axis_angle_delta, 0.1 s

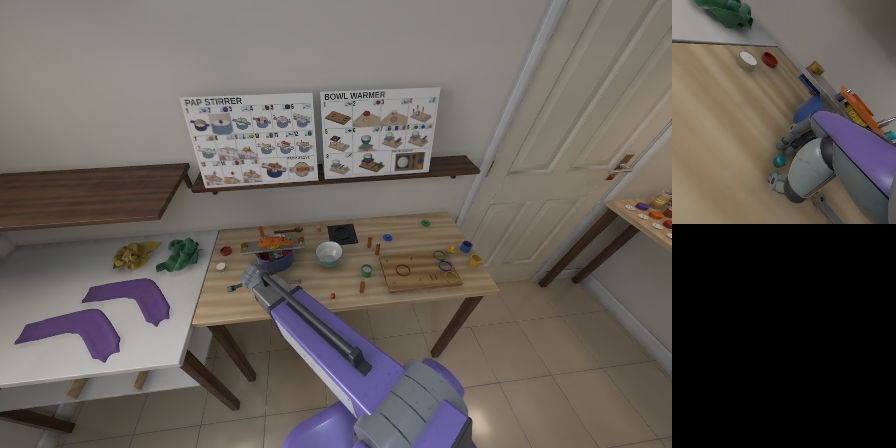R 680 154 15, -1 -4 -100, 99 -16 -1, 30, tips 15 25 122, 24 70 122, 7 70 123, -8 31 78, -19 32 71. Base. Camera 30 136 892, 66 -31 -69, -43 -90 0

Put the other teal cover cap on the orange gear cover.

position: 0.1 -0.1 -0.1; rotation: -0.56 -0.83 0.00 0.5; gripper: 2.6; thumb: 0.0 0.3 0.0; index: 0.0 -0.2 0.0; middle: 0.0 -0.4 0.0; ring: 0.0 -0.1 -0.1; little: 0.1 -0.1 0.0
